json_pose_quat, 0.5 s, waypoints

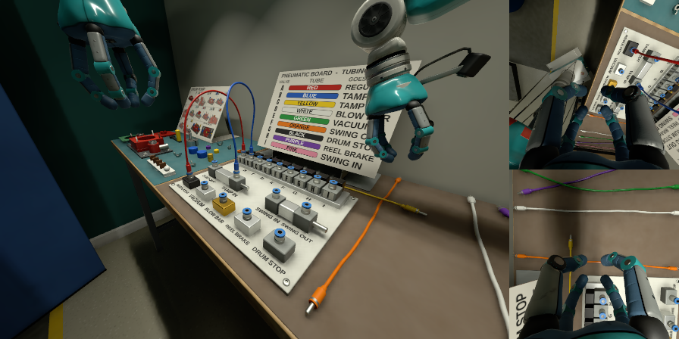R 457 -264 146, -28 -29 -91, -8 96 -28, 32, tips 0 -23 123, 22 0 123, 0 23 123, -22 0 123. L 454 195 234, -4 -9 -99, 95 31 -7, 32, tips 0 22 123, 23 0 123, 0 -23 123, -23 0 123. Base. Head 0 25. Camera 169 0 248, 91 0 -42, 0 -100 0
{"right": {"position": [0.457, -0.264, 0.146], "rotation": [0.146, 0.018, -0.978, 0.148], "gripper": 0.032, "thumb": [0.000, -0.023, 0.123], "index": [0.022, 0.000, 0.123], "middle": [0.000, 0.023, 0.123], "ring": [-0.022, 0.000, 0.123]}, "left": {"position": [0.454, 0.195, 0.234], "rotation": [0.009, 0.584, 0.810, -0.050], "gripper": 0.032, "thumb": [0.000, 0.022, 0.123], "index": [0.023, 0.000, 0.123], "middle": [0.000, -0.023, 0.123], "ring": [-0.023, 0.000, 0.123]}, "base": [0.000, 0.000, 0.000], "head": [-0.001, 0.438]}

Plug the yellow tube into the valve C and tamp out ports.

{"right": {"position": [0.480, -0.345, 0.053], "rotation": [0.279, 0.018, -0.916, 0.288], "thumb": [0.000, -0.022, 0.123], "middle": [0.000, 0.023, 0.124]}}
